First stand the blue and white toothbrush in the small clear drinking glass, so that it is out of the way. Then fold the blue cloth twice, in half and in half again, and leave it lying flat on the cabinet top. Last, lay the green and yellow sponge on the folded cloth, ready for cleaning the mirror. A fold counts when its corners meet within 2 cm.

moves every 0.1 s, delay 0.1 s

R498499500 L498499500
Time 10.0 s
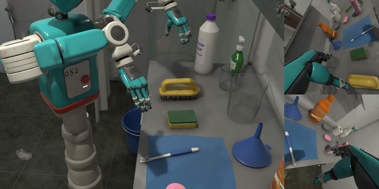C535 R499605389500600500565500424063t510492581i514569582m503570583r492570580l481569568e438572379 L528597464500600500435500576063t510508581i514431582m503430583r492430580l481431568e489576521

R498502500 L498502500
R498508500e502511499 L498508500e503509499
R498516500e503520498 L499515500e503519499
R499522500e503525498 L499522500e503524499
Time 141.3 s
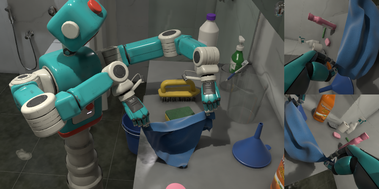C535 R502631395519598509558497419000t511526581i511536582m504530542r493528537l486527534e442606376 L549631411522597496513501599000t509474580i512463581m504471542r494472537l486472534e525607478

R493497476497496498500 L480498506500483510500
R494498476497496498500 L479499506499484510500t502492497e498497507
R494499477497496497500 L477500505498484510500e498498508
R495500478497496497500 L476500505498483510500e498498507
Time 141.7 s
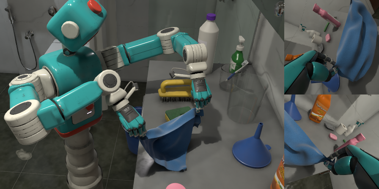C535 R500630384521598507562492422000t511526581i511536582m504530542r493528537l486527534e434608371 L541631413509600500488501599000t509474580i512463581m504471542r494472537l486472534e524606482

R496502480497497497500 L475502504498483510500
R497504482497497497500 L474504503498483510500
R498505482498497496500 L473505503496483510500
R499506483498497496500 L472505502495484509500
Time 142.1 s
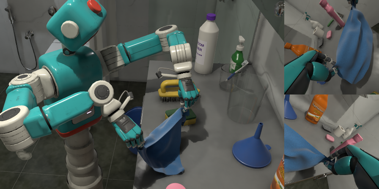C535 R499631376525597504566486426000t511526581i511536582m504530542r493528537l486527534e429610369 L531632414495600497464501593000t509473580i512463581m504471542r494472537l486472534e523606485

R500508485497497496500 L471506500495484509500
R501510486497497495500 L472509499495484509500
R505513486497497494500 L479513498495485508500
R510517487497498493500 L489516497495487508500
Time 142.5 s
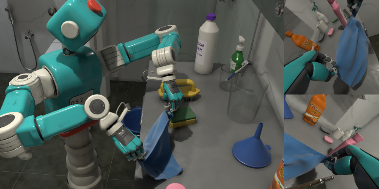C535 R500635369531595502568479430000t511526581i511536582m504530542r493528537l486527534e425614368 L519635414484598487443501582000t508473580i512463581m504471542r494472537l486472534e523607487

R516523491496499493500 L504521496496491507500
R521527495495499492500 L517525496496494505500
R525528496495500492500 L524525495496496504500
R527527495496502493500 L526523495497497503500
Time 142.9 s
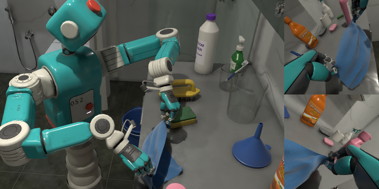C535 R507644364540591498567469433000t511526581i511536582m504530542r493528537l486527534e427622368 L520644412477595478432500573000t508473580i512463581m504471542r494472537l486472534e524611487

R527524495496502493500 L526522495498498502500
R524521495496502493500 L525521495498498501500
R519517495497502495500 L520518496498498501500
R514514496498501497500 L514515497e502499491
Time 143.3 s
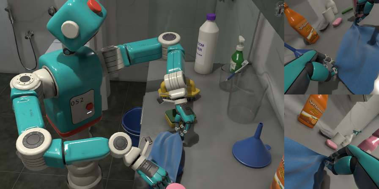C535 R519655362549587491562458433000t511526581i511537582m504530542r493528537l486527534e437630372 L532654410474593474429500571000t508473580i512463581m504471542r494472537l486472534e525614486

R510511498498501498500 L510513497e503500488
R508509499498501498500e512503508 L509511496e504501489
R504505499e509498505 L505507498
R500501500500500499500i502488495
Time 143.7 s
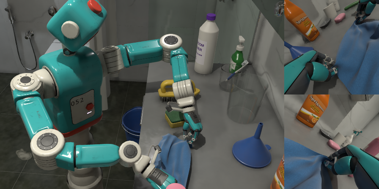C535 R525660360552585488559454434000t511526581i511537582m504530542r493528537l486527534e442633375 L538660408473593473429500570000t508473580i512463581m504471542r494472537l486472534e526615482

hold
hold
R498499500
Ri502489495
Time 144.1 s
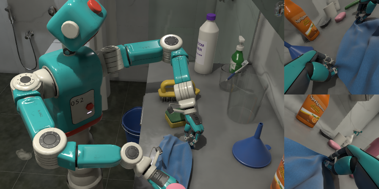C535 R525661360552584488559454434000t511526581i511536582m504530542r493528537l486527534e442633375 L538661408474593473429500570000t508473580i512463581m504471542r494472537l486472534e526615482

Rt499505498i501494498m500500501r500500501l500500501
Rt499494500i500505500m500499502r500499504l500499502
Rt498487501i499513501m500499506l501499504
Rt499486501i499514501m500499504r500499505l500499502
Rl500500501
Rt500496500i500503500m500500501r500499502l500500501
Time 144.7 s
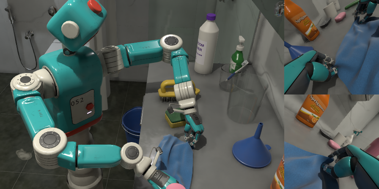C535 R526661360552584488559454434012t510516582i510547583m504529546r493527541l486526537e443633375 L538661408474593473429500570000t508473580i512463581m504471542r494472537l486472534e526615482

Rm500500503r500500501l501499502
R498498501t500498501
R497490502504502502500t500497501l500500501 L498500500502500499500
R496481504508504504500t500496500i500501500 L498500501503500499500
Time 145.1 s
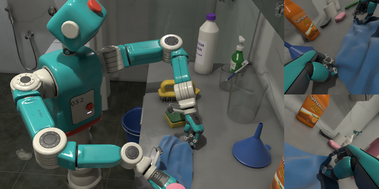C535 R526660360552584488559454434017t510513582i510550583m504528549r493527543l486525539e443633375 L538661408474593473429500570000t508473580i512463581m504471542r494472537l486472534e526615482

R492478512511506505500t500498500 L498499501504500499500
R489478521512509504500 L498499500505501499500
R486483533513512502500t500501500 L498500500505501499500
R484489542513514499500 L498500500504500500500
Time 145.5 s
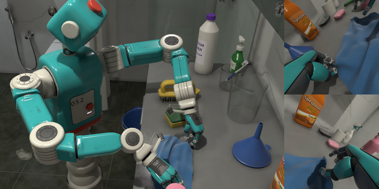C535 R523652365546588496555468423020t510510582i510551583m504529549r493527544l486526539e443626374 L538661408475594478429497570000t508473580i512463581m504471542r494472537l486472534e526614481

R485494545512515498500 L498500501504500499500
R487498546512516498500 L498499501504500499500
R490502547512516497500e520501514 L499500500504500499500
R492505548512515497500e523494517 L499499499503500500500
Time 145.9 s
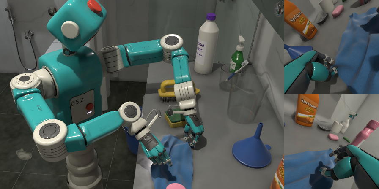C535 R518649383548588502536482408019t510510582i510551583m504529549r493527544l486526539e446626376 L538661408475596484429493570000t508473580i512463581m504471542r494472537l486472534e526613479

R494508545511515498500e523492519 L499499500503500500500
R496509540510514498500e522494521 L499499501503500499500
R498508530508510498500e517499518
R498506520506506499500 L499499500
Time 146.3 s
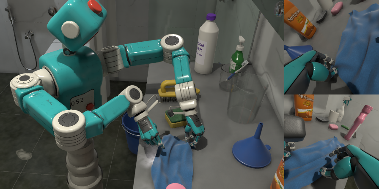C535 R516653402552585505515497401019t510511582i510551583m504529549r493527544l486526539e455624384 L539661408476596489429490570000t508473580i512463581m504471542r494472537l486472534e526612477

R498503510503503500500
hold
hold
hold
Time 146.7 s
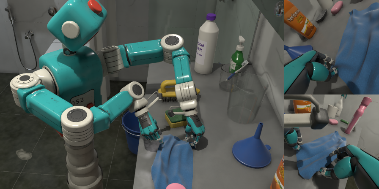C535 R516654408553585506509502400019t510511582i510551583m504529549r493527544l486526539e458625387 L539661408476596489429490570000t508473580i512463581m504471542r494472537l486472534e526612477

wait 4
R506506504500502499500
R512513507499503498500
R511515507499502498500
R506513505499501498500
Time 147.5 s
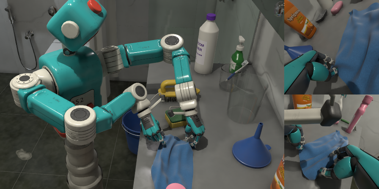C535 R519657409554584505506501400019t510511582i510551583m504529549r493527544l486526539e460626390 L539661408476596489429490570000t508473580i512463581m504471542r494472537l486472534e526612477

R502512502
R499511501
R498507501
Rt498500500
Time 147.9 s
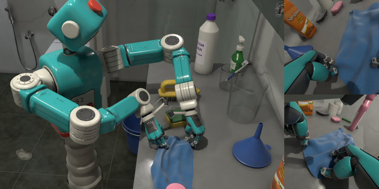C535 R521662410555583503505500400019t511511582i510551583m504529549r493527544l486526539e461629393 L539661408476596489429490570000t508473580i512463581m504471542r494472537l486472534e526612477

Rt498503500i499497500
Rt498509499i500491499m500500499r500500499l500500499
Rt498514497i500485497m500500498r500500498
R499503500t499515496i501484496l501500498
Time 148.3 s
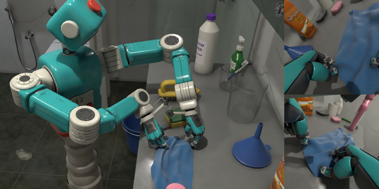C535 R521662410555583503506500400017t513513582i511550583m504529549r493527543l486526539e461629393 L539661408476596489429490570000t508473580i512463581m504471542r494472537l486472534e526612477

Rt499512497i501488497m500500498r500500498
Rt499508498i501492498m500500498r500500498
Ri500495499m500500498l500500498
Rt498507498i500494498m500500498r500500498
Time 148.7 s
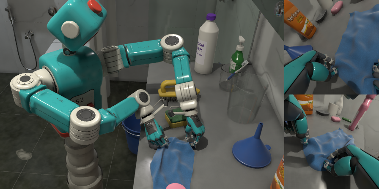C535 R521663410555583503506500400000t513525580i512536580m504529546r494527541l486526537e461629393 L539661408476596489429490570000t508473580i512463581m504471542r494472537l486472534e526612477

Ri500494498m500500498
Rt498508497m500500498r500500498l500500498
Ri501493498m500500498
Rm500500498l500501499
Rr500501499
Rt499509497i501492497m500501499
hold
Rm500501499r500501499
hold
R499500500t498510496 L498498500
R498492499500499501500l500501500 L498490499
